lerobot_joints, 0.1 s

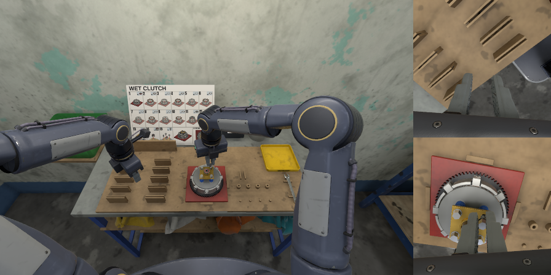R joints -15 47 15 86 -33 62 31, 493 -22 129, 0 0 -100, 25 -97 0, 9. L joints 23 19 28 110 -34 60 -22, 412 246 164, 0 0 -100, -71 -70 0, 24. Torso joints 588. Base. Camera 54 0 723, 70 -1 -72, -1 -100 0
{"right_j1.pos": -15.1, "right_j2.pos": 46.7, "right_j3.pos": 15.0, "right_j4.pos": 86.1, "right_j5.pos": -33.0, "right_j6.pos": 61.9, "right_j7.pos": 31.3, "right_grip.pos": 8, "left_j1.pos": 22.9, "left_j2.pos": 19.1, "left_j3.pos": 28.3, "left_j4.pos": 109.5, "left_j5.pos": -34.1, "left_j6.pos": 59.9, "left_j7.pos": -22.3, "left_grip.pos": 22, "t1.pos": 588.1, "forward.pos": 0.0, "left.pos": 0.0, "turn_left.pos": 0.0}

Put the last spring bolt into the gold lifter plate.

{"right_j1.pos": -15.1, "right_j2.pos": 46.7, "right_j3.pos": 14.9, "right_j4.pos": 86.2, "right_j5.pos": -33.0, "right_j6.pos": 61.8, "right_j7.pos": 31.4, "right_grip.pos": 0, "left_j1.pos": 22.9, "left_j2.pos": 19.2, "left_j3.pos": 28.3, "left_j4.pos": 109.5, "left_j5.pos": -34.1, "left_j6.pos": 59.9, "left_j7.pos": -22.3, "left_grip.pos": 22, "t1.pos": 588.1, "forward.pos": 0.0, "left.pos": 0.2, "turn_left.pos": 0.0}
